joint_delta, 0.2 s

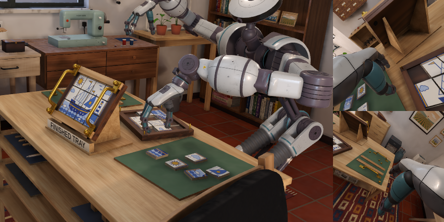R joints 13 91 57 123 95 -84 24, 559 -430 295, 0 0 -100, 98 21 0, 119, tips 21 -14 152, 30 130 154, 6 130 155. L joints 134 70 -96 117 62 -71 62, 741 347 80, -1 -1 -100, -99 -17 1, 68, tips 22 -14 153, 30 -102 155, 6 -102 154. Torso joints 287. Base. Camera 1341 1846 693, -37 -87 -32, -93 36 8

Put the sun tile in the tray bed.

Rt500500500i500500500m500500500 L491534511483503509468501t500500500i500500500m500500500 B500500500
